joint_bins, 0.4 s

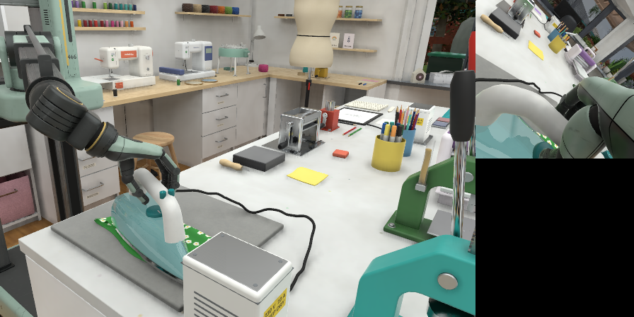R joints 24 87 199 195 51 -83 -102, 849 -182 124, 25 14 -96, 32 92 22, 27, tips 15 23 124, 22 67 125, 4 64 125, -12 69 121. Torso joints 627. Camera 1362 -622 450, -55 76 -35, 80 59 3

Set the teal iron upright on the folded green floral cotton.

128 128 128 128 128 128 128 166 128 117 128 128 138 128 128 140 128 128 140 128 128
